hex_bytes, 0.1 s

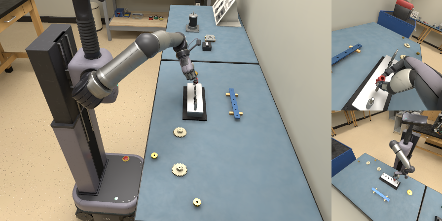R 145 665 977, 47 88 -2, -9 3 -100, 4, tips 13 26 105, 13 49 106, 6 37 56, -8 35 50. Base. Camera 770, 0 66 75, 100 0 0

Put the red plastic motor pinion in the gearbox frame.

7EC7FC821800800800FE5800800800800800800800800800800800800800800800
